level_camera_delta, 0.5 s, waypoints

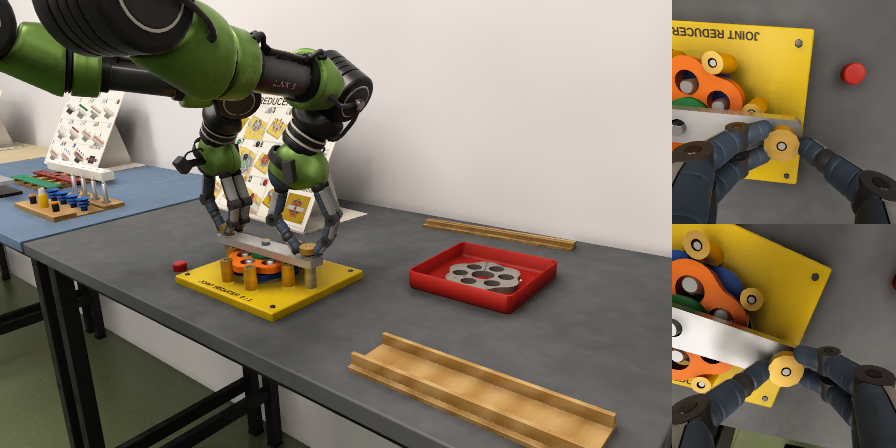R -54 268 800, 6 100 -3, 96 -7 -27, 20, tips 0 -19 145, 12 16 146, -12 19 147. L -200 269 930, 5 100 -5, -73 7 68, 20, tips 0 19 144, 12 -18 147, -12 -17 146. Base. Camera 1202, -1 29 96, 100 4 0

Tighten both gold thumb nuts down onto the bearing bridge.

R501499499500567500484t500522490i500487495m500481492 L500499499500566500485t500481491i500517494m500516494 B500500500
